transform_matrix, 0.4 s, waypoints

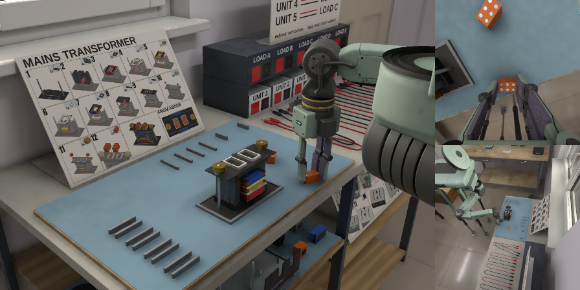R 473 -289 39, 0 0 -100, -52 -86 0, 33. Base. Camera 171 516 512, 50 -74 -44, -83 -56 0
matrix: 0.857 -0.516 0.003 0.473 -0.516 -0.857 -0.001 -0.289 0.003 0.000 -1.000 0.039; gripper: 0.033
base: 0.000 0.000 0.000

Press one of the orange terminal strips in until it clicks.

matrix: 0.910 -0.414 0.002 0.473 -0.414 -0.910 0.002 -0.279 0.001 -0.002 -1.000 0.083; gripper: 0.000
